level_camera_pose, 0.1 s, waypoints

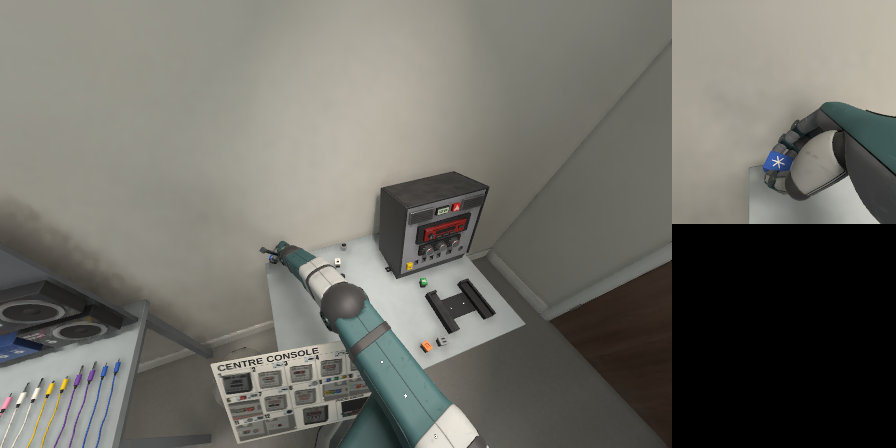R -269 810 536, -61 79 -2, 18 16 97, 18, tips 15 31 124, 22 65 125, 4 65 125. Base. Head 42 48. Camera 899, 0 74 67, 100 0 0
R433703384439579498518516597018t500500500i500500500m500500500 B500500500 E500500

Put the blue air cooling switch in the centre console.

R433702384439579498518516597005t502518494i498487495m501493497 E503500
